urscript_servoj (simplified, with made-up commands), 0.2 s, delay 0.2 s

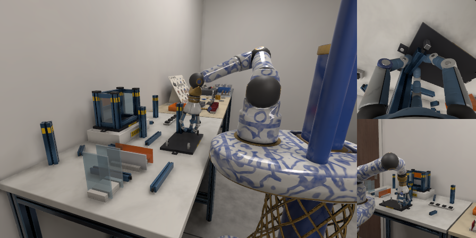R joints -71 -67 -99 132 -82 63 -57, 316 -248 40, 11 -3 -99, 22 97 0, 26, tips 0 -19 146, 19 12 146, -19 12 146. Torso joints 594. Base. Camera 284 653 355, 10 -96 -28, -99 -10 1
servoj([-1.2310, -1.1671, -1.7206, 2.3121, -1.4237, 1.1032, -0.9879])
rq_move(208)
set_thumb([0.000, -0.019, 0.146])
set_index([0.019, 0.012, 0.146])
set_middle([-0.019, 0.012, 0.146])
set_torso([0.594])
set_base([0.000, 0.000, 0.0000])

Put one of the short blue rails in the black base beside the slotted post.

servoj([-1.2483, -1.1791, -1.7505, 2.3074, -1.4534, 1.0897, -0.9738])
rq_move(234)
set_thumb([0.000, -0.006, 0.140])
set_index([0.014, 0.003, 0.143])
set_middle([-0.014, 0.003, 0.143])
set_base([0.000, 0.000, -0.0005])
